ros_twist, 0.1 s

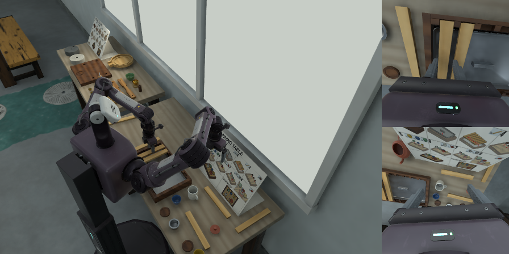R 462 -298 314, 0 0 -100, 0 -100 0, 110. L 407 148 80, 0 0 -100, -27 -96 0, 37. Base. Camera -346 -873 1440, 54 49 -69, 67 -75 -1

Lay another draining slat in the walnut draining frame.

right_twist: {linear: {x: 0.000, y: 0.005, z: 0.001}, angular: {x: 0.00, y: 0.00, z: 0.00}}
right_gripper: {position: 0.110}
left_twist: {linear: {x: 0.095, y: 0.225, z: -0.008}, angular: {x: 0.00, y: 0.00, z: 0.08}}
left_gripper: {position: 0.050}
cmd_vel: {linear: {x: 0.000, y: 0.000}, angular: {z: 0.00}}
